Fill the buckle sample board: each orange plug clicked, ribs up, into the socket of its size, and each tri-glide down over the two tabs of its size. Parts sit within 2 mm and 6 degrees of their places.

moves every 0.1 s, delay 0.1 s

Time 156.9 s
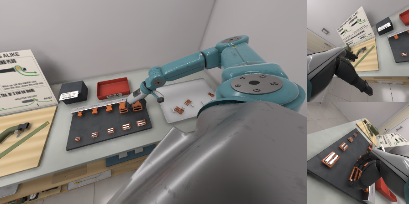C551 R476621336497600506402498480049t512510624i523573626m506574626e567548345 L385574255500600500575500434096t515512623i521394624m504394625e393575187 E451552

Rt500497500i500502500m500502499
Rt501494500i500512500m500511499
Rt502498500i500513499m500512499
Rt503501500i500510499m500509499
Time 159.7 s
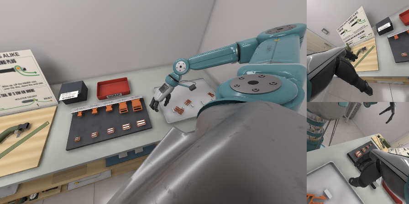C551 R513615335500600500416500446037t515519624i524572626m506571625e591535330 L385574255500600500575500434096t515512623i521394624m504394625e393576187 E451552

R543506503500486500500t500504500i500494500m500495500
R541507504500486499500t500504500i500494500m500495500
R535510503500488500500t500504500i500494500m500495500
R529513502499490500500t500504500i500494500m500495500
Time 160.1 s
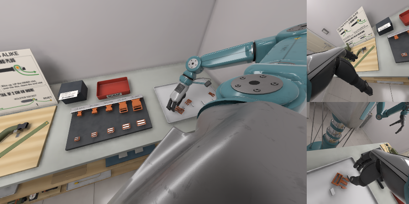C551 R532618337499600500429499430026t515524624i524564626m506565625e598532326 L388574256500600500575500434096t515512623i521394624m504394625e396576188 E451552

R521514503499492500500t500504500i500494500m500495500
R513512503499495500500t500504500i500494500m500495500
R506508502t500505500i500495500m500495500
Rt500505500m500495500
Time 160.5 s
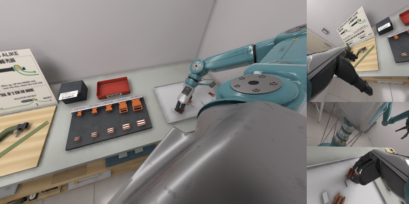C551 R539623338498600498435498424015t515528624i524557626m506559625e598533326 L388574256500600500575500434096t515512623i521394624m504394625e396576188 E451552

R500500500t500505500
Rt500505500
Rt500505500
Rt500505500
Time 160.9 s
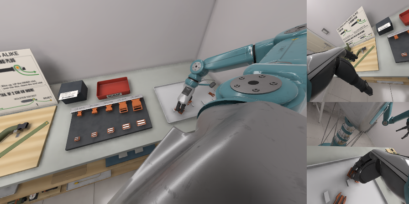C551 R539623338499600498434498424007t515534624i524556626m506556625e598533326 L388574256500600500575500434096t515512623i521394624m504394625e396576188 E451552

Rt500504499i499498499m500498499
R500502500t500501500i500499500m500499500
R500504500t500501500i500500499m500500501
R499504500i500501500
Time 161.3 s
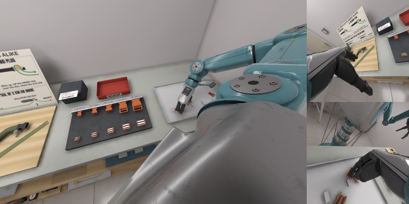C551 R539624338499600498434498424003t515537624i524555625m506555625e597533327 L388574256500600500575500434096t515512623i521394624m504394625e396576188 E451552

R499504500i500501500m500501500
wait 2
Rt499499500
hold
Rt499498501
R501503498
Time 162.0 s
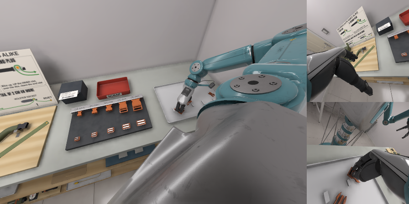C551 R538624338499600499434498425002t516539624i524556625m506556625e597533327 L388574256500600500575500434096t515512623i521394624m504394625e396576188 E451552

R502502497
R504502496
R505502494
R504502493
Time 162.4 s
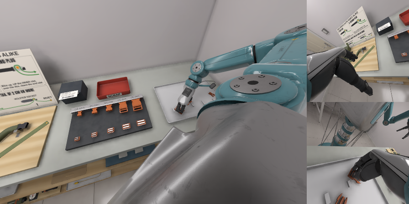C551 R540624336499600499434498424003t514538625i524556625m506556625e598533326 L388574256500600500575500434096t515512623i521394624m504394625e396576188 E451552

R504502494
R504502495
R503502496t502499500
hold
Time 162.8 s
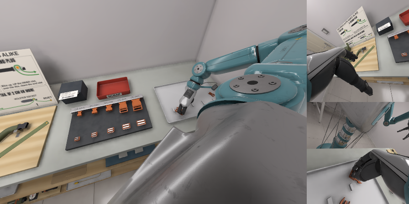C551 R541624334499600499434498424003t514538625i524556625m506556625e599532325 L388574256500600500575500434096t515512623i521394624m504394625e396576188 E451552

hold
hold
R501502500
R502502498
R503502496e503502497
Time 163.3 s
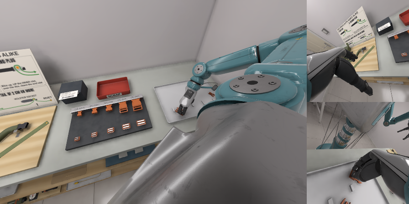C551 R541624334499600499435498424003t515537624i524556625m506556625e599532325 L388574256500600500575500434096t515512623i521394624m504394625e396576188 E451552

R503502495
R503502495m501500501
R503502495
R502502496t500501500
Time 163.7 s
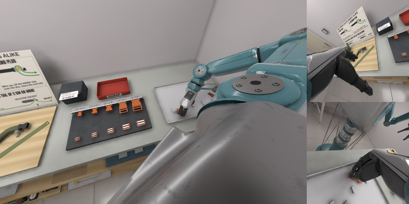C551 R539624331498600499434498425004t516537625i524556625m507555625e598532321 L385574255500600500575500434096t515512623i521394624m504394625e393575187 E451552

R502502497m500501501
Rm500502501
Rt500502499
Rm500503501
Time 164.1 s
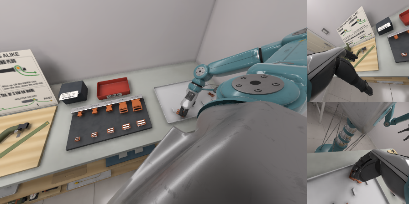C551 R540624330498600499434498425004t516536625i524556625m507555625e598531321 L385574255500600500575500434096t515512623i521394624m504394625e393575187 E451552

Rt500502499
R500499500t499503499
R500496500500499500500m500503502
R499495501500497500500t500501500m500501501
R499495501500494500500m500499500
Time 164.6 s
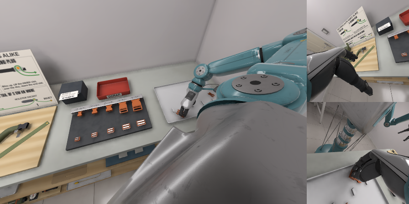C551 R540623330498600499435498424003t515539624i524556625m507558626e599531321 L385574255500600500575500434096t515512623i521394624m504394625e393575187 E451552

R499496502501492499500t500499501m500498499
R498497502501492499500
R498498502501494499500
R498500502501496499500
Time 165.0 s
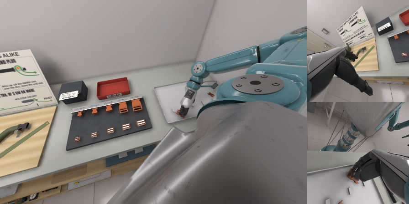C551 R539621331500600500444500417003t515538625i524556625m507556626e597532322 L385574255500600500575500434096t515512623i521394624m504394625e393575187 E451552

R499500501500497500500
hold
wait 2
Rt500498500i500503501
Rt500488502i500515503m499494494
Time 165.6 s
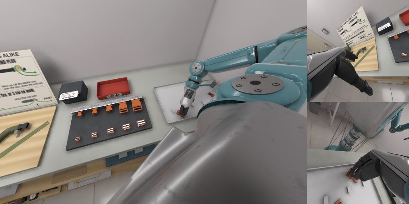C551 R539621331500600500446500416003t515538625i524556625m507556625e597532323 L385574255500600500575500434096t515512623i521394624m504394625e393575187 E451552

Rt500471503i498532503m498484475
Rt500458500i494541499m499486458
Rt501461496i495535495m501495458
Ri494520495m501502476
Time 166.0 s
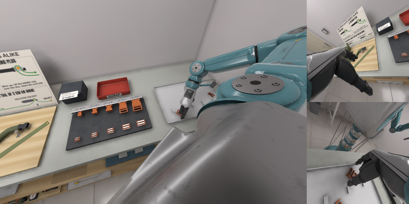C551 R539621331500600500446500416054t515499626i519597627m505540585e597532323 L385574255500600500575500434096t515512623i521394624m504394625e393575187 E451552

Ri496509497
Rt500496499m500501497
hold
hold
R500501500t500510502i500495502
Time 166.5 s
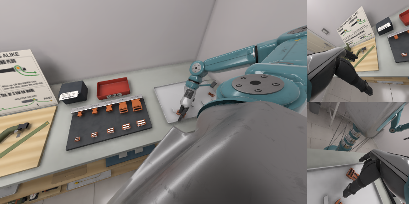C551 R539621331500600500446500416072t515488623i515606624m506543575e597532323 L385574255500600500575500434096t515512623i521394624m504394625e393575187 E451552

R500502500t500513502i500489502
R500504500t500513501i500489501
R500505500t500509500i500488499
R500505500i500489492
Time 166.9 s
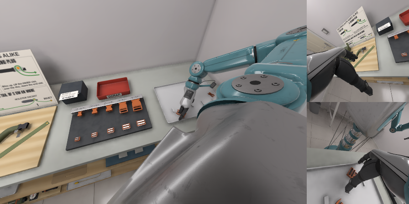C551 R539623332500600500446500416052t515501626i516593625m506543575e596532324 L385574255500600500575500434096t515512623i521394624m504394625e393575187 E451552

R500506500i500487485
R500506500t500500497i501489484
R499505500t500504493i501491489
R499504499t500510487i500497496
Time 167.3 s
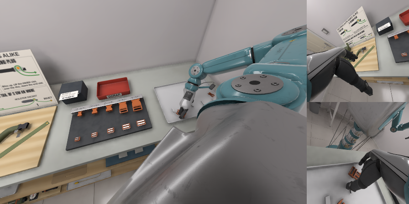C551 R539625331500600500446500416040t516505623i516577608m506543575e595533325 L385574255500600500575500434096t515512623i521394624m504394625e393575187 E451552

R500504499t500511483i500498499
R501504500t500510487i500499500
R500504501t500504502i501494499m500500498
Rt499497503i500499500m500500499
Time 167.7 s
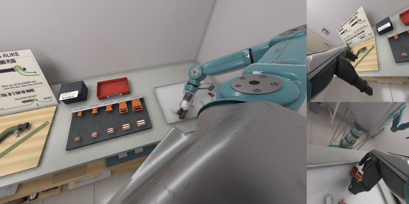C551 R539627331500600500446500416026t516518609i516574607m506543574e595534326 L385574255500600500575500434096t515512623i521394624m504394625e393575187 E451552

Rt500502498
Rt500506495i501496499m500500499
Rt500498497i500501500m500500501
Rt501500498
